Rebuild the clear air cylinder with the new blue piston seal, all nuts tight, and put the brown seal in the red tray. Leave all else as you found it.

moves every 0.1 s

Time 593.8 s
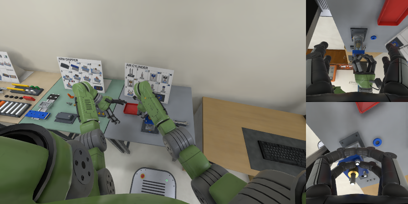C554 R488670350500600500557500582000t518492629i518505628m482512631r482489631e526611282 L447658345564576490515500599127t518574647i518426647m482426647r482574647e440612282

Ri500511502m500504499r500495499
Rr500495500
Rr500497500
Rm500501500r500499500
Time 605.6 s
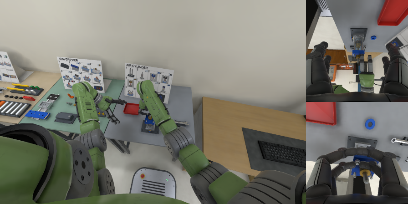C554 R492670352500600500600500502000t518495628i518504629m482512631r482489631e527614283 L447658345564576490515500599127t518574647i518426647m482426647r482574647e440612281

R494499496500452500500
R495499495500451501500
R495499494500451501500
R497499495500462500500
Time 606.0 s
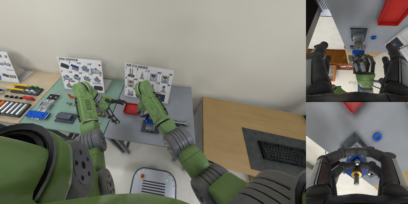C554 R489670351500600500576500565000t518495628i518504629m482512631r482488631e526612282 L448658345564576490515500599127t518574647i518426647m482426647r482574647e440612281

R499499497500480500500
hold
hold
hold
hold
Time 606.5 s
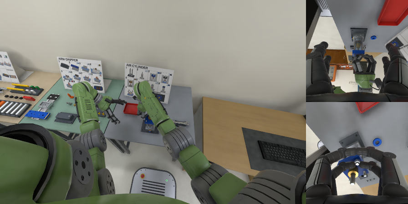C554 R488670350500600500556500583000t518495628i518504629m482512631r482488631e526611282 L447658345564576490515500599127t518574647i518426647m482426647r482574647e440613282

Rt500515488i500476479m500471476r500530475
Rt500506495i500488491m500482487r500519487
Rt500494501i500505500m500497497r500502497
Rt500490502i500511502m500504499r500496499
Ri500511502r500495499
Rm500505500r500495500
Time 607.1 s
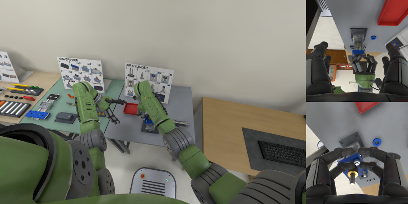C554 R488670350500600500557500582010t518486630i518512630m482514630r482486630e526611282 L447658345564576490515500599127t518574647i518426647m482426647r482574647e440612281

Rm500502501r500498501
hold
R502499499500511500500r500501500
R504499501500529500500
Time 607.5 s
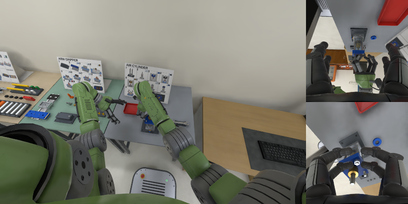C554 R488670350500600500561500579015t518484630i518515630m482516631r482484631e526611282 L447658345564576490515500599127t518574647i518426647m482426647r482574647e440612282

R506500503500543500500
R507500503501548500500
R508499502501549500500
R509499500500549500500
